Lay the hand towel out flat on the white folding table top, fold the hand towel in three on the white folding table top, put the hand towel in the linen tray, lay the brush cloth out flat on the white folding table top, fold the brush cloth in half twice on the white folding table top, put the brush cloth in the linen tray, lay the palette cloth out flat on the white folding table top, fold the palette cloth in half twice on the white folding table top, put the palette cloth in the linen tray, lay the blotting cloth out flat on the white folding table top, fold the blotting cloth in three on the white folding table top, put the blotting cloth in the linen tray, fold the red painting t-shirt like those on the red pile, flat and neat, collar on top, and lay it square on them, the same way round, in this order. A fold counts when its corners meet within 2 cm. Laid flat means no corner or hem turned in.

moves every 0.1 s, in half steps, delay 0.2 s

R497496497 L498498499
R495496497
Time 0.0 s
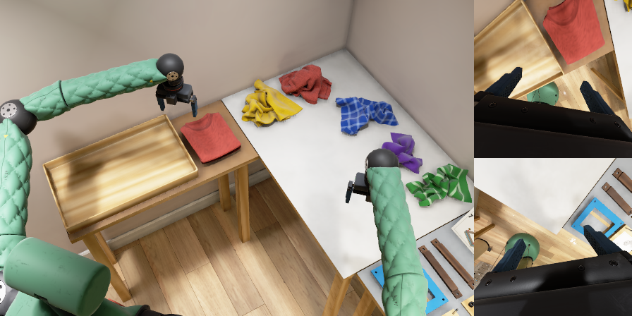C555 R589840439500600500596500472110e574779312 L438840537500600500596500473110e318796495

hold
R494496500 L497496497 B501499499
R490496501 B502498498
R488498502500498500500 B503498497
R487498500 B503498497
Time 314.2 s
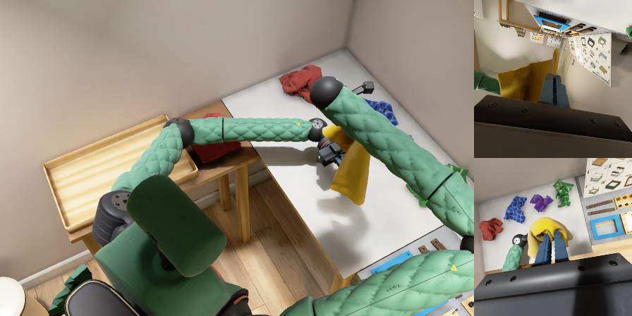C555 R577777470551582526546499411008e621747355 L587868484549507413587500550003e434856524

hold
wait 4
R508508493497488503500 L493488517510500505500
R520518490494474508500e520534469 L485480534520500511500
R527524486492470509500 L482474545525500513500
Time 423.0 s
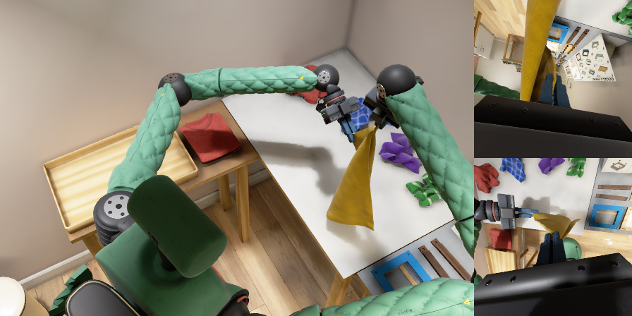C555 R590773464505598521573511432003e630765343 L582821488540554426588500547004e435813537

R511502509494468495500 L487470548525500513500
R511504509493466496500 L487468548525500513500
R509504510493466498500e497510524 L489468545524500511500
R509508508495466497500 L490468543524500511500e521444494
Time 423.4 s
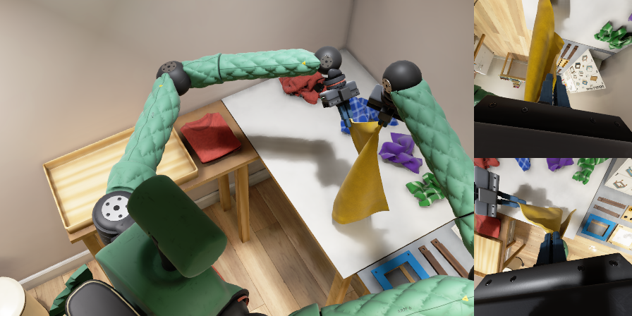C555 R592774466503598518588507452003e630768346 L580815499534570437588500547004e436800538

R509508508495466497500e496496516 L489464541525500513500
R511508507493468498500e494484514 L492462536527500513500
R511508509493468498500 L493464533527500513500
R512510511495466497500 L495464533525500513500
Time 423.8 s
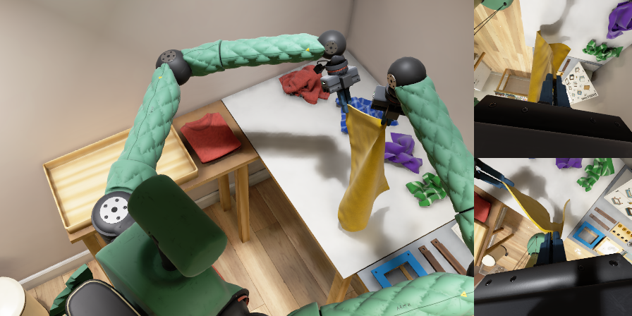C555 R595777468500599514597504475003e629767348 L578809508527582450588500547004e438787537

R512512511495466497500e497508526 L495464533525500513500
R511516509494466495500e494492521 L497464530525500513500
R509516508493468496500e493484517 L495464525524500511500
R509514508493468498500 L494464523526500511500
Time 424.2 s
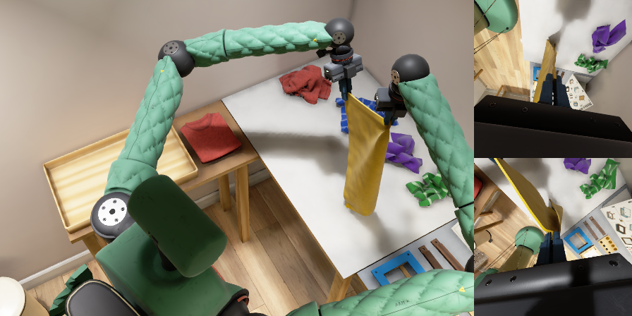C555 R598780471498600509600502499003e629766350 L577801515518592466588500547004e442776535

R509514510493466498500e496508528 L496462522527500513500
R509520510493466498500 L499466519525500513500
R512520511495468497500 L501466516525500513500
R512520511495466497500e493500525 L503466516525500513500
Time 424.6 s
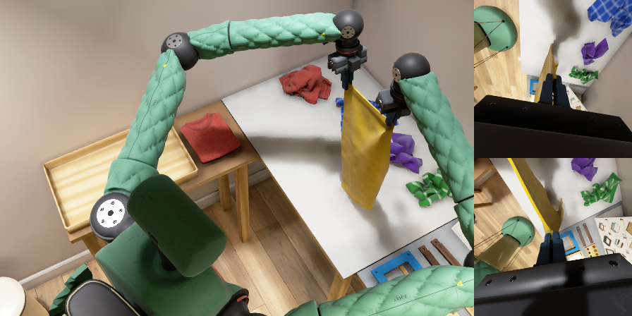C555 R600784474498600504597501523003e628764352 L577794520510598483588499547004e446765531

R511516507493468496500e489482520 L504468513524500511500
R505506503495480497500 L500478506515500508500
L496486501
hold
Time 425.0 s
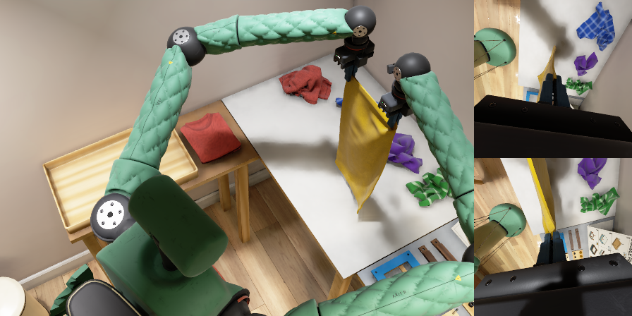C555 R603788476499600500589501545003e627763354 L578788523501600500588499547004e452756527

R496498499
hold
hold
hold
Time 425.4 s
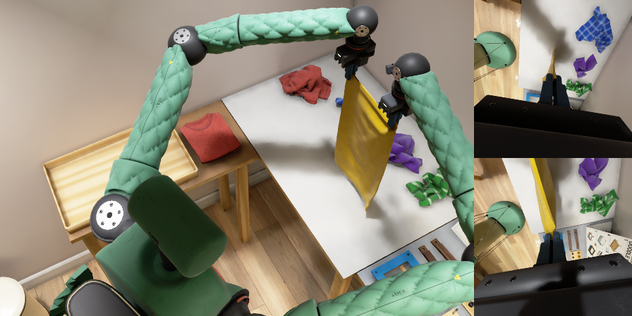C555 R603789476499600500589501546003e627763355 L578788523500600501588500547004e453755526

hold
hold
hold
hold
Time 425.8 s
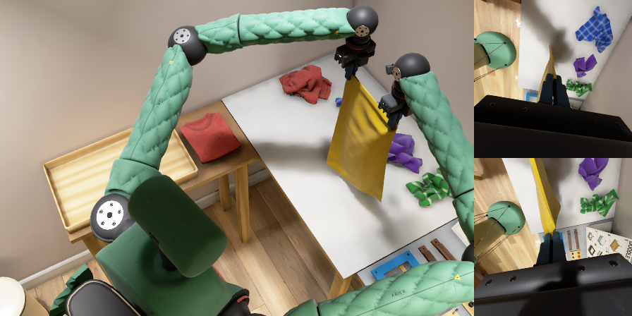C555 R603789476499600500589501546003e627763355 L578788523500600501588500547004e453755526

hold
hold
hold
hold
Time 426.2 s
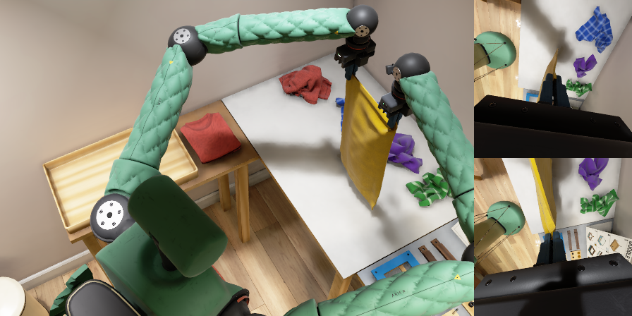C555 R603789476499600500589501546003e627763355 L578788523500600501588500547004e453755526

hold
hold
hold
hold
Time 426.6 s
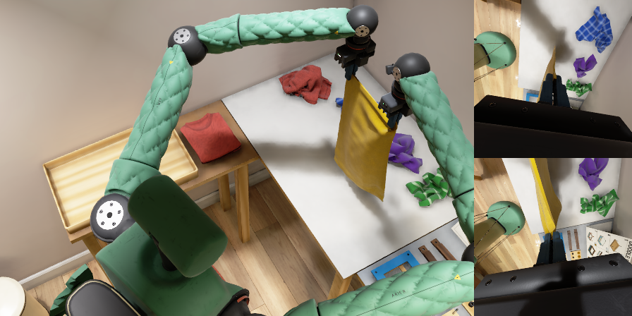C555 R603789476499600500589501546003e627763355 L578788523500600501588500547004e453755526

hold
hold
hold
hold
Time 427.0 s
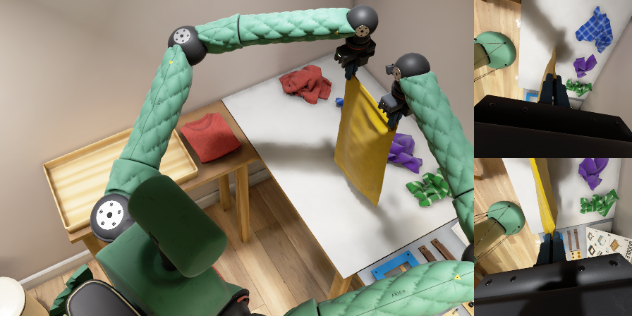C555 R603789476499600500589501546003e627763355 L578788523500600501588500547004e453755526

hold
hold
hold
hold
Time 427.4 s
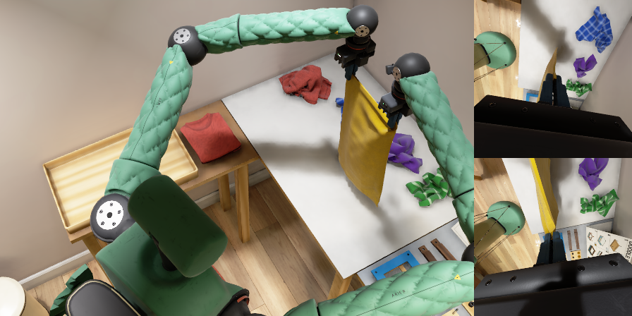C555 R603789476499600500589501546003e627763355 L578788523500600501588500547004e453755526

hold
hold
hold
hold
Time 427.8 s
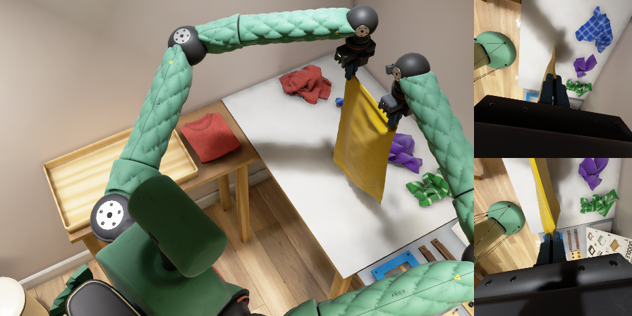C555 R603789476499600500589501546003e627763355 L578788523500600501588500547004e453755526

hold
hold
hold
hold
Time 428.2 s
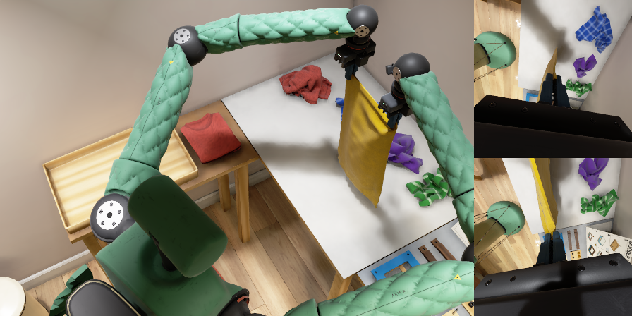C555 R603789476499600500589501546003e627763355 L578788523500600501588500547004e453755526

hold
hold
hold
hold
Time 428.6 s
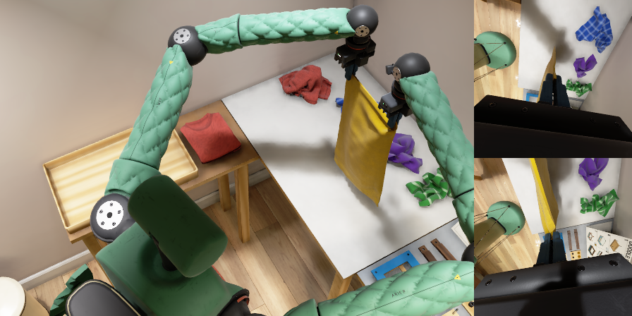C555 R603789476499600500589501546003e627763355 L578788523500600501588500547004e453755526

hold
hold
hold
hold
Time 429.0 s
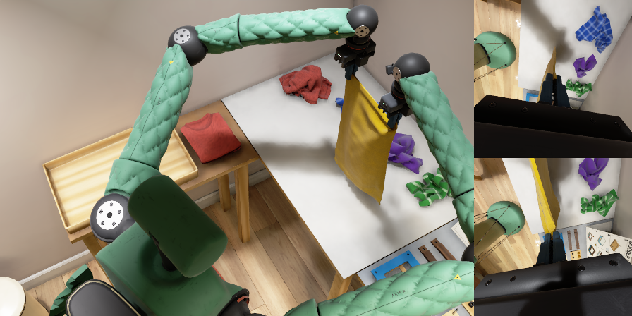C555 R603789476499600500589501546003e627763355 L578788523500600501588500547004e453755526

hold
hold
hold
hold
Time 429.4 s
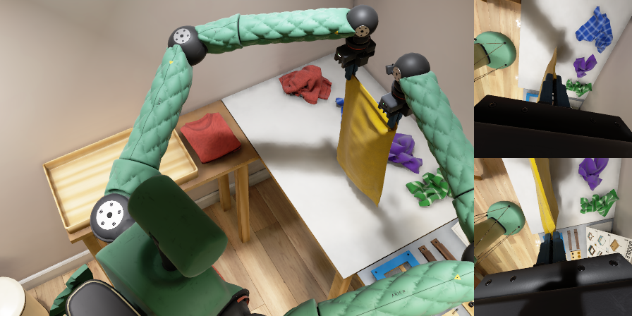C555 R603789476499600500589501546003e627763355 L578788523500600501588500547004e453755526

hold
hold
hold
hold
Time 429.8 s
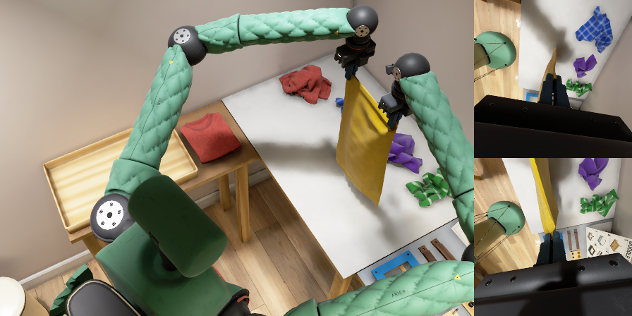C555 R603789476499600500589501546003e627763355 L578788523500600501588500547004e453755526

hold
hold
hold
R488512493 L489510491
R479530487e503516503 L480524483
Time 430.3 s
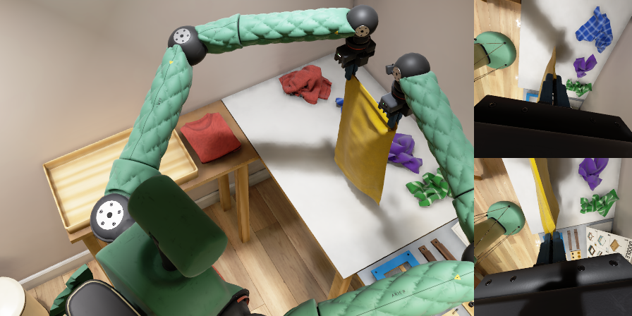C555 R603789476499600500589501546003e627763355 L578788523500600501588500547004e453755526

R470536484 L473532481
R468530485 L470530482
R464532484 L465530481
R463532482 L464530484
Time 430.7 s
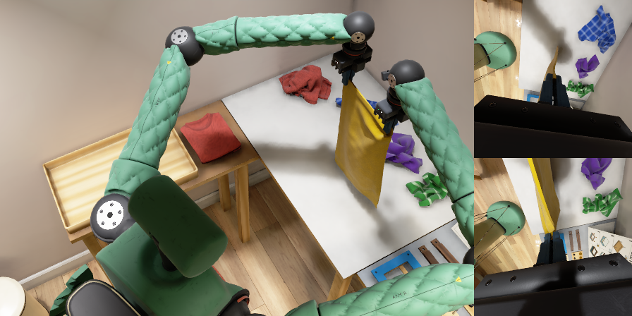C555 R600794474500600500589500546003e627764353 L575792521500600501588500547004e450756528

R463532482 L463530482
R465530481 L464530484500500500500
R465530481 L463530482
R465530481e503514503 L465530481
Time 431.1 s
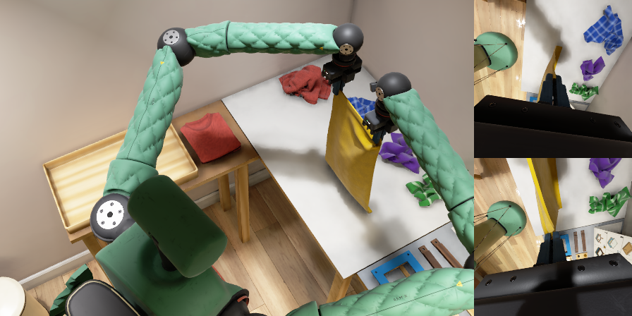C555 R593801471500600500589500546003e629768351 L568799517500600501588499547004e443760531

R465530481 L466528483
R465528481 L466528483
R465530481 L466528483
R465530481 L467532481e483520507
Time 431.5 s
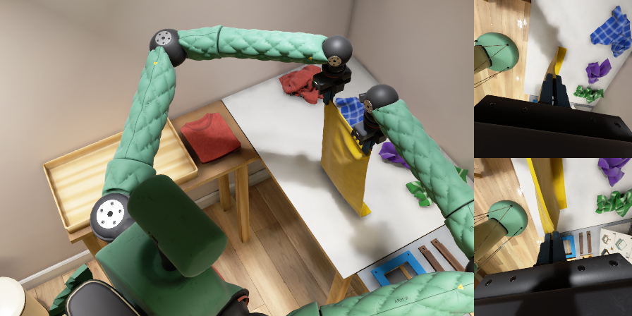C555 R586808467500600500589500546003e630770349 L561806513500600501588499547004e437763533

R465530481 L467532481
R463532480 L465532479
R463530480 L465532481
R465528481 L466530485
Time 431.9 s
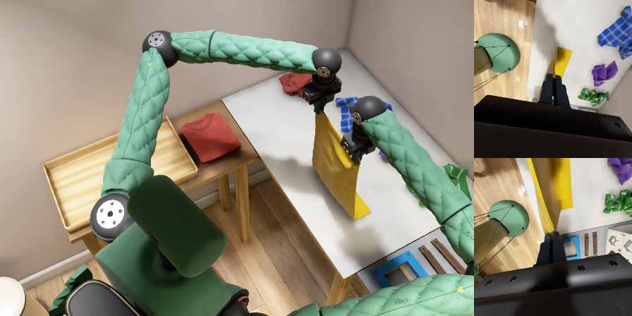C555 R579815464500600500589500546003e630773349 L555813510500600501588499547004e430766535

R479516487 L478516490
L492502494
R499498498500500500500
R499498498e498500509
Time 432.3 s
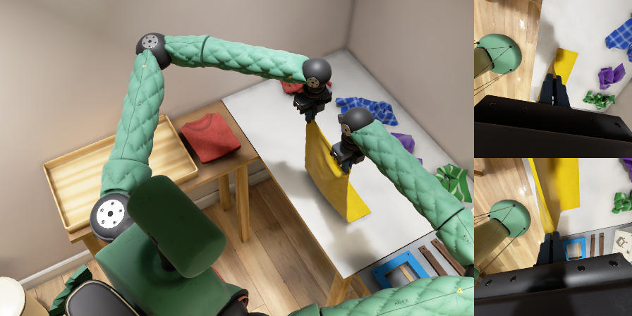C555 R572821460500600500589500546003e631776349 L548820507500600501588499547004e426769536

hold
hold
L498498499
hold
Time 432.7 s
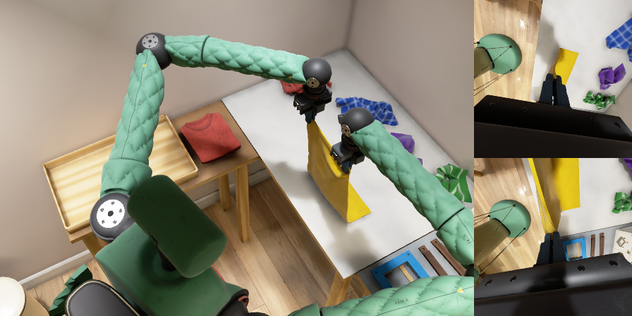C555 R572822460500600500589500546003e631775349 L549820507500600501588499547004e426769536

R498496499
hold
R498496499
hold
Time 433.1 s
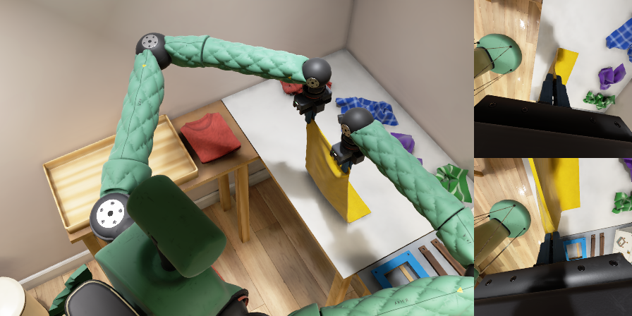C555 R572821460500600500589500546003e631775349 L549820507500600501588499547004e426769536

hold
hold
hold
hold
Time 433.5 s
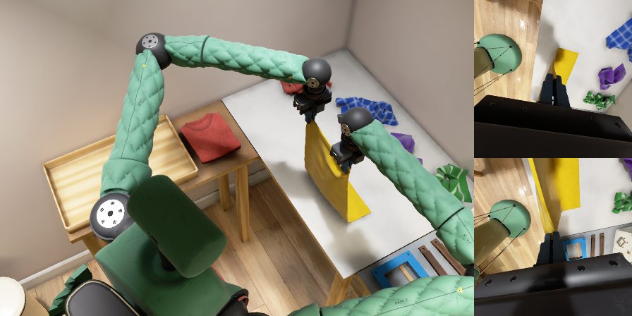C555 R572821461500600500589500546003e631775349 L549820507500600501588499547004e426769536

hold
hold
hold
hold
